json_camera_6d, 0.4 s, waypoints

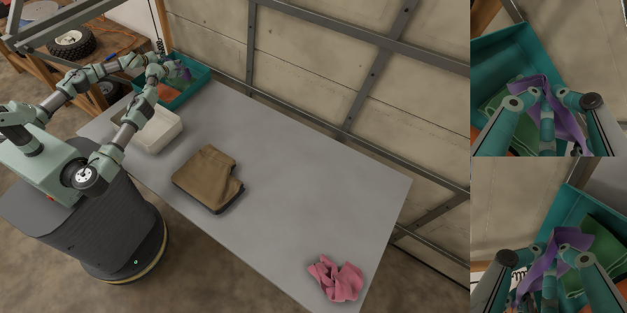R -311 -515 1529, 42 -39 82, -35 77 54, 0, tips 0 -11 148, 5 5 147, -4 5 148. L -415 -579 1572, 53 -33 78, 27 -80 -53, 0, tips 0 12 148, 5 -5 148, -4 -5 148. Base. Camera 1959, 0 -56 -83
{"right": {"position": [-0.311, -0.515, 1.529], "rotation": [0.840, 0.511, -0.183, -0.349, 0.766, 0.541], "gripper": 0.000, "thumb": [0.000, -0.011, 0.148], "index": [0.005, 0.005, 0.147], "middle": [-0.004, 0.005, 0.148]}, "left": {"position": [-0.415, -0.579, 1.572], "rotation": [-0.800, -0.494, 0.340, 0.273, -0.804, -0.528], "gripper": 0.000, "thumb": [0.000, 0.012, 0.148], "index": [0.005, -0.005, 0.148], "middle": [-0.004, -0.005, 0.148]}, "base": [0.000, 0.000, 0.000]}

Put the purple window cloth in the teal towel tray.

{"right": {"position": [-0.315, -0.494, 1.551], "rotation": [0.837, 0.515, -0.186, -0.371, 0.784, 0.498], "gripper": 0.000, "thumb": [0.000, 0.002, 0.142], "index": [-0.007, -0.005, 0.139], "middle": [0.008, -0.004, 0.139]}, "left": {"position": [-0.421, -0.557, 1.594], "rotation": [-0.800, -0.495, 0.338, 0.304, -0.821, -0.483], "gripper": 0.001, "thumb": [0.000, -0.002, 0.142], "index": [-0.009, 0.005, 0.139], "middle": [0.011, 0.006, 0.138]}, "base": [0.000, 0.000, 0.000]}
